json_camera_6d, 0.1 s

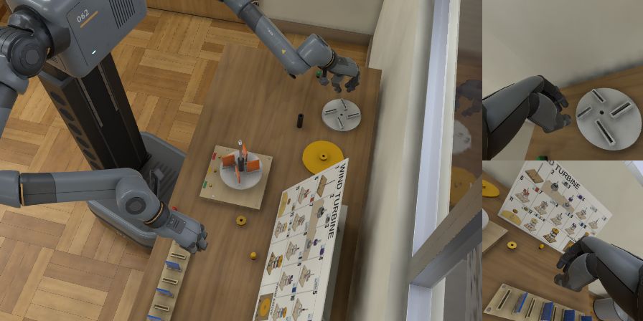R -123 197 1249, 5 50 86, 92 31 -23, 11, tips 17 33 124, 25 61 124, 6 61 125, -13 40 66. L 325 -230 1589, 7 50 86, -97 24 -6, 14, tips 17 -32 123, 25 -62 124, 6 -63 124, -13 -40 67. Base. Camera 1337, -2 -49 -87
{"right": {"position": [-0.123, 0.197, 1.249], "rotation": [0.385, -0.805, 0.451, 0.922, 0.312, -0.231], "gripper": 0.011, "thumb": [0.017, 0.033, 0.124], "index": [0.025, 0.061, 0.124], "middle": [0.006, 0.061, 0.125], "ring": [-0.013, 0.040, 0.066]}, "left": {"position": [0.325, -0.230, 1.589], "rotation": [0.236, 0.834, -0.498, -0.969, 0.239, -0.060], "gripper": 0.014, "thumb": [0.017, -0.032, 0.123], "index": [0.025, -0.062, 0.124], "middle": [0.006, -0.063, 0.124], "ring": [-0.013, -0.040, 0.067]}, "base": [0.000, 0.000, 0.000]}

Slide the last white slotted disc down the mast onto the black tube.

{"right": {"position": [-0.123, 0.197, 1.249], "rotation": [0.384, -0.805, 0.452, 0.922, 0.310, -0.230], "gripper": 0.012, "thumb": [0.017, 0.033, 0.124], "index": [0.025, 0.061, 0.124], "middle": [0.006, 0.061, 0.125], "ring": [-0.013, 0.040, 0.066]}, "left": {"position": [0.325, -0.228, 1.591], "rotation": [0.234, 0.835, -0.498, -0.970, 0.237, -0.059], "gripper": 0.015, "thumb": [0.017, -0.031, 0.124], "index": [0.025, -0.062, 0.125], "middle": [0.006, -0.063, 0.124], "ring": [-0.013, -0.040, 0.067]}, "base": [0.000, 0.000, 0.000]}
